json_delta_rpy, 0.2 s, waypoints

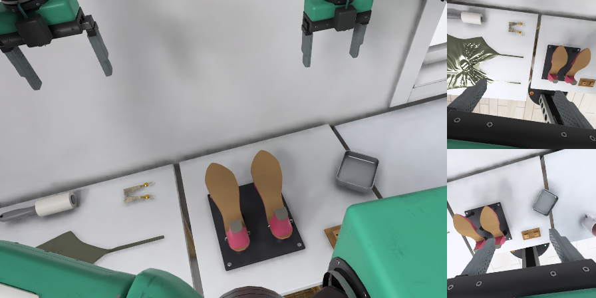R 579 -15 1214, 0 0 -100, 1 -100 0, 89. L 518 462 1319, 0 0 -100, 0 -100 0, 110. Camera 30 248 1612, 66 -2 -75, -16 -98 -12

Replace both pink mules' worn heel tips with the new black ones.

{"right": {"position": {"x": -27.5, "y": 22.5, "z": -35.9}, "rotation": {"roll": 0.2, "pitch": -0.3, "yaw": 0.5}, "grip": 0.44}, "left": {"position": {"x": -0.1, "y": 0.3, "z": 0.1}}}
